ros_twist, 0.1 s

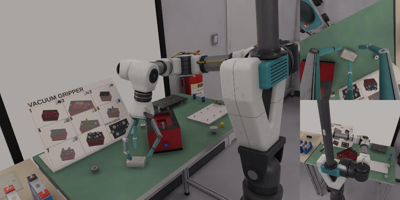R 338 241 70, 12 17 -98, 79 57 20, 67, tips 0 -39 200, 34 20 200, -36 20 200. Base. Camera -275 650 517, 74 -59 -33, -66 -74 -13

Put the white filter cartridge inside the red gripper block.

twist: {linear: {x: -0.001, y: -0.005, z: 0.001}, angular: {x: 0.00, y: 0.00, z: 0.00}}
gripper: {position: 0.066}
thumb: {thumb_x: 0.000, thumb_y: 0.000, thumb_z: 0.000}
index: {index_x: 0.000, index_y: 0.000, index_z: 0.000}
middle: {middle_x: 0.000, middle_y: 0.000, middle_z: 0.000}
cmd_vel: {linear: {x: 0.000, y: 0.000}, angular: {z: 0.00}}
